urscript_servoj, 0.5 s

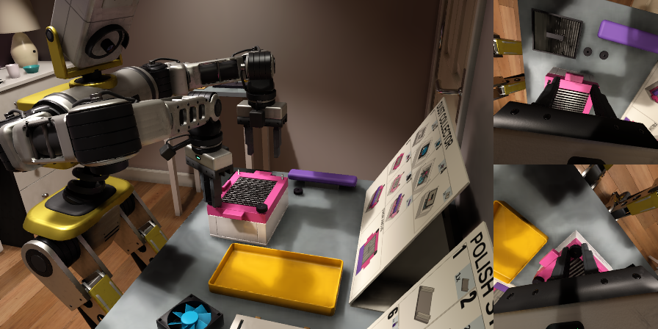R joints 106 21 -101 118 -79 79 33, 324 -26 897, 0 0 -100, -87 49 0, 22. L joints 91 45 -78 116 -84 101 163, 381 157 940, 0 0 -100, 100 1 0, 58. Torso joints 329. Base. Camera 710 -734 1351, -35 83 -43, 93 36 -6
servoj([1.8585, 0.3644, -1.7653, 2.0515, -1.3707, 1.3706, 0.5801]) # right
rq_move(203) # right
servoj([1.5884, 0.7826, -1.3577, 2.0260, -1.4597, 1.7688, 2.8372]) # left
rq_move(121) # left
set_torso([0.329])
set_base([0.000, 0.000, 0.0000])

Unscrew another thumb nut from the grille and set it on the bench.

servoj([1.8451, 0.3667, -1.7523, 2.0515, -1.3791, 1.3835, 0.4106]) # right
rq_move(214) # right
set_base([0.000, 0.000, 0.0001])
